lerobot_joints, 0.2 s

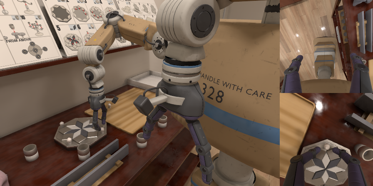R joints 4 103 -30 125 -60 -2 82, 199 -490 824, -3 4 -100, 79 61 0, 32, tips 0 -24 146, 0 24 146. L joints 124 -14 -89 87 -84 32 -76, 283 -32 1032, 0 0 -100, 0 -100 0, 126, tips 0 75 146, 0 -74 147. Torso joints 469. Base. Camera 513 140 1276, -59 -70 -40, -77 64 1
{"right_j1.pos": 4.0, "right_j2.pos": 102.7, "right_j3.pos": -30.4, "right_j4.pos": 124.7, "right_j5.pos": -60.2, "right_j6.pos": -2.1, "right_j7.pos": 81.9, "right_grip.pos": 25, "right_thumb_x.pos": 0.0, "right_thumb_y.pos": -24.2, "right_thumb_z.pos": 145.6, "right_index_x.pos": 0.0, "right_index_y.pos": 24.2, "right_index_z.pos": 146.4, "left_j1.pos": 124.5, "left_j2.pos": -14.5, "left_j3.pos": -88.9, "left_j4.pos": 87.2, "left_j5.pos": -83.7, "left_j6.pos": 32.0, "left_j7.pos": -76.2, "left_grip.pos": 100, "left_thumb_x.pos": 0.0, "left_thumb_y.pos": 74.6, "left_thumb_z.pos": 146.0, "left_index_x.pos": 0.0, "left_index_y.pos": -74.1, "left_index_z.pos": 146.5, "t1.pos": 469.4, "forward.pos": 0.0, "left.pos": 0.0, "turn_left.pos": 0.0}

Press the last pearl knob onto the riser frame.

{"right_j1.pos": 6.4, "right_j2.pos": 107.2, "right_j3.pos": -35.7, "right_j4.pos": 126.5, "right_j5.pos": -55.7, "right_j6.pos": -1.8, "right_j7.pos": 81.9, "right_grip.pos": 25, "right_thumb_x.pos": 0.0, "right_thumb_y.pos": -24.3, "right_thumb_z.pos": 145.6, "right_index_x.pos": 0.0, "right_index_y.pos": 24.4, "right_index_z.pos": 146.3, "left_j1.pos": 124.5, "left_j2.pos": -14.5, "left_j3.pos": -88.9, "left_j4.pos": 87.2, "left_j5.pos": -83.7, "left_j6.pos": 32.0, "left_j7.pos": -76.2, "left_grip.pos": 100, "left_thumb_x.pos": 0.0, "left_thumb_y.pos": 74.6, "left_thumb_z.pos": 146.0, "left_index_x.pos": 0.0, "left_index_y.pos": -74.1, "left_index_z.pos": 146.5, "t1.pos": 469.4, "forward.pos": 0.0, "left.pos": 0.0, "turn_left.pos": 0.0}
